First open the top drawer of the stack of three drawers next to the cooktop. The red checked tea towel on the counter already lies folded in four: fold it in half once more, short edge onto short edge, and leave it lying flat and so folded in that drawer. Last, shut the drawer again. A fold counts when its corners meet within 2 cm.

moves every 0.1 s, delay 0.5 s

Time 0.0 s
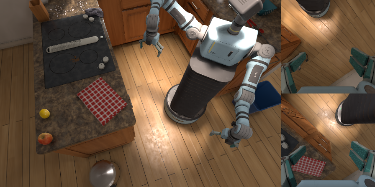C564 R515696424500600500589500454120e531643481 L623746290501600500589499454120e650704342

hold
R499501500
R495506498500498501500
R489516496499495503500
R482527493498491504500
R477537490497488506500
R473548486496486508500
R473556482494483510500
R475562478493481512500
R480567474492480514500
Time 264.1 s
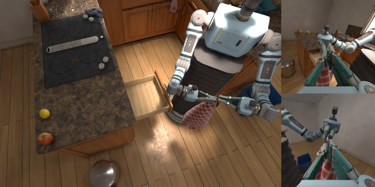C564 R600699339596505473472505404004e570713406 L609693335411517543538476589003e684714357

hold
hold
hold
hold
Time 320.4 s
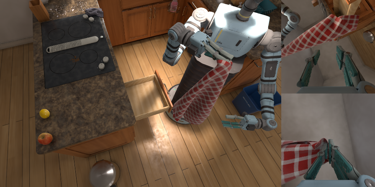C564 R577613339565488425480402499002e544678396 L627722314401505511499588453049e701717365

R498500490508503483500 L498497506483496498500
R499500490508503484500 L497496506483496498500
R499499490509504484500 L497496506483495498500
R499499490509504483500 L498497506483495498500
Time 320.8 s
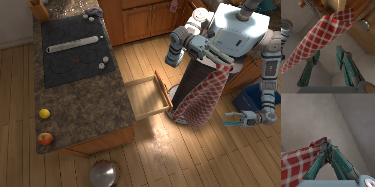C564 R576613335559482421457411488002e548681394 L626721316401510501507573432050e706718370

R498499490508503483500 L498498505483496498500
R498500490508503483500 L498497505483496499500
R498501490509503483500 L498496505483495499500
R498501491509503483500 L498497505483495498500
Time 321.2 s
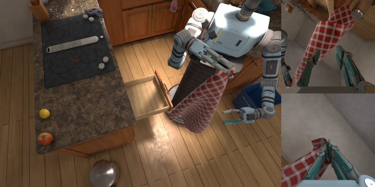C564 R575613330551479416435427479002e552683392 L625720318401513491515553417050e710719375

R498500491509503483500 L498497505483495498500
R498500492508503485500 L498497505485496498500
R499500493506503487500 L499498504488497498500
R499500496504502492500 L499499502493498499500
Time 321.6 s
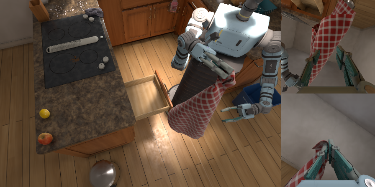C564 R574613325542478412418448474002e557683390 L624719320403513480523530407049e712721381

hold
hold
R500499500
hold
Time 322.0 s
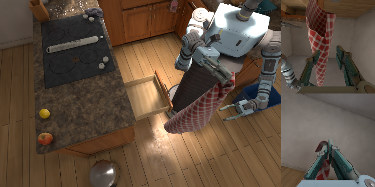C564 R573613321533481408408473472002e561682387 L623718322405510470530506405050e712722387

hold
hold
hold
hold
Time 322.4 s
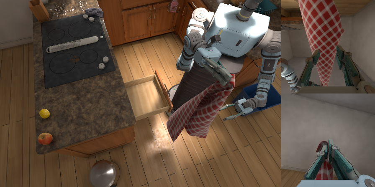C564 R573613320530482406406480473002e563682387 L623717323406509468532500405049e712723388

hold
hold
hold
hold
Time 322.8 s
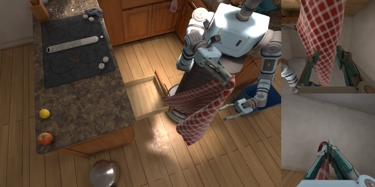C564 R573613320530482406406480473002e563681387 L623717323406509468532500405050e712723388

hold
hold
hold
hold
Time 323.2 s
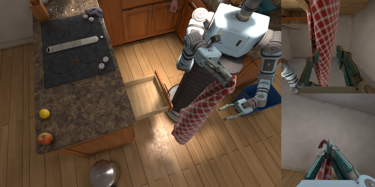C564 R573613320530482406406480473002e563681387 L623717323406509468532500405050e712723388

hold
hold
hold
hold
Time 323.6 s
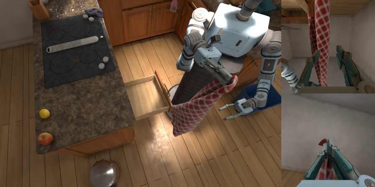C564 R573613320530482406406480473002e563681387 L623717323406509468532500405050e712723388

hold
hold
hold
hold
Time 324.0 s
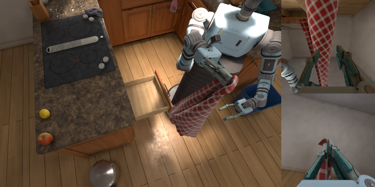C564 R573613320530482406406480473002e563681387 L623717323406509468532500405050e712723388

hold
hold
hold
hold
